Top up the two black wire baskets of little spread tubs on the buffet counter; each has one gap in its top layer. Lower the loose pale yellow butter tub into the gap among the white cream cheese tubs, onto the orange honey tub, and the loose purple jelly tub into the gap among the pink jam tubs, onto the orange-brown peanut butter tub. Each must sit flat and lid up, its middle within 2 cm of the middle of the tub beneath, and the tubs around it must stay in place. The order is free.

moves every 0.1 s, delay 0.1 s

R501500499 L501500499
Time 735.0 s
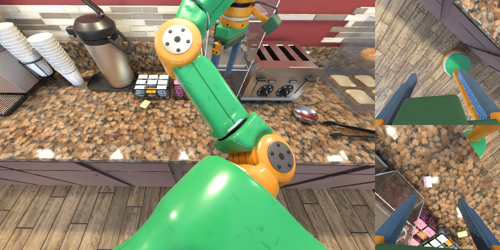C556 R527563339500600500429500430080e497527305 L403565240500600500571500570080e416525195

R501503499 L501503499
R501510499e500510500 L501510499e500509501
R500517499e500518500 L501518499e500518501
R500522499e499523500 L501522499e499522501
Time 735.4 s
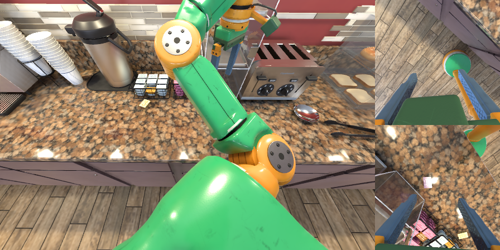C556 R527564339500600500429500430080e497527305 L403566240500600500571500570080e416525194

R501525499e498523500 L501524499e499522500
R501523499e499522500 L501522499e499521501
R501517499e501519500 L501517499e500519502
R501510499e503513500 L501510499e501514503
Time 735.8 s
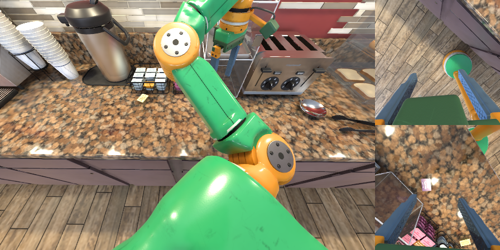C556 R527565339500600500429500430080e497527305 L403566240501600500571500570080e416525194

R501503499
hold
hold
hold
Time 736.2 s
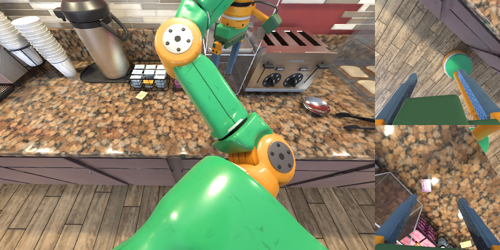C556 R527563339500600500429500430080e497526305 L403565240500600500571500570080e416525195

hold
R487505503499497499500e494500495
R474510506498493498500e489500490
R471511507498488497500e491499490
R474510507497484496496e494497492
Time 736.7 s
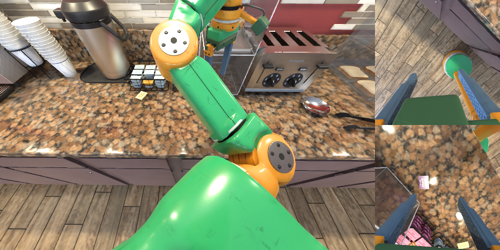C556 R519566341503600497434500425080e494526301 L403565240500600500571500570080e416525195

R479507507497483496500e498495495
R483505506497482496500e500495497
R485505506498482495500
R485506506498482495500e498503500
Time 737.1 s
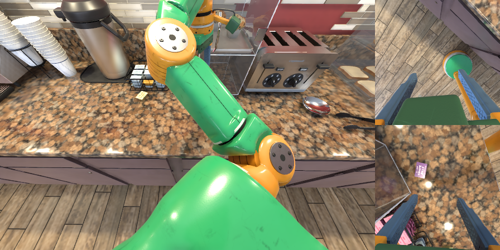C556 R510569344512599494456500410076e493525300 L403565240500600500571500570080e416525194

R485506505498482495500
R484505506499482495500
R484505506499482494500
R485505506500482494500
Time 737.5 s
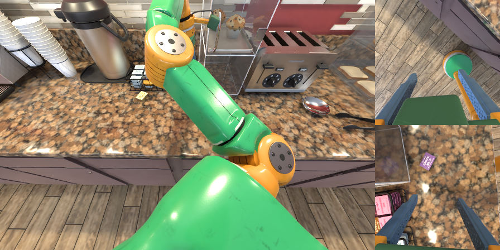C556 R503572347523597495482499402076e492528300 L403565240500600500571500570080e416525194

R485505506500482495500
R485505505500482495495
R485505505501482494500
R484506505501482494500
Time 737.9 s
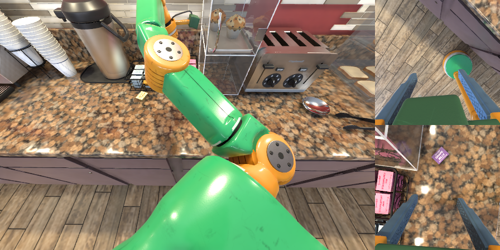C556 R496574349533594503510499401071e491532300 L404565240500600500571500570080e416525194

R484506506502483495500
R485506506502483495500
R485506506502482495500
R485506506503482495500
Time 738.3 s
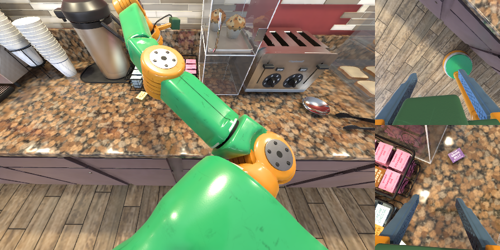C556 R488577352540591515536499407071e489535300 L404565240500600500571500570080e416525194

R485505505503482495500
R484504505503482495500
R483504506504482496500
R485505505504484496500
